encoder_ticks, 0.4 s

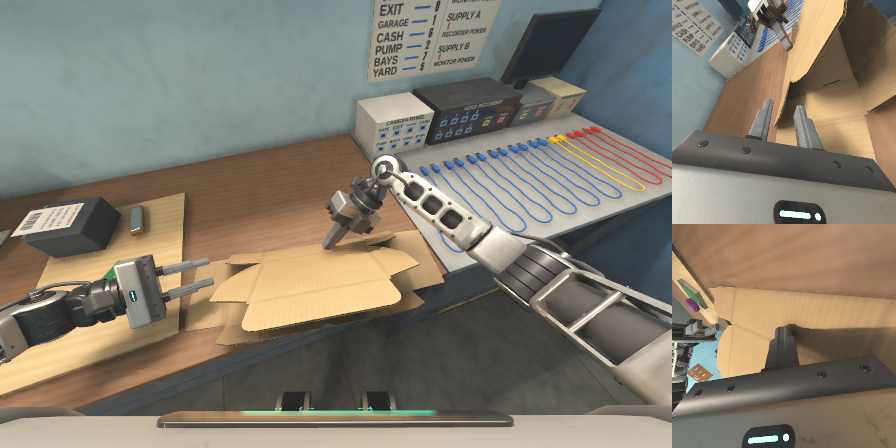R joints 43 17 -51 81 -98 85 30, 407 17 51, -31 58 -75, 15 -75 -65, 0. L joints -50 72 8 113 -16 35 -171, 320 260 79, 49 -81 -32, -68 -14 -72, 31. Torso joints 451. Base. Head 0 52. Camera 114 0 497, 62 0 -79, 0 -100 0
2538,2243,1462,2966,933,3020,2394,0,1480,2869,2134,3332,1868,2443,97,31,451,0,0,2048,2047,2639

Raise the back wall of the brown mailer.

2519,2244,1449,2957,919,3008,2381,0,1483,2872,2133,3332,1870,2442,99,31,450,0,0,2048,2046,2639
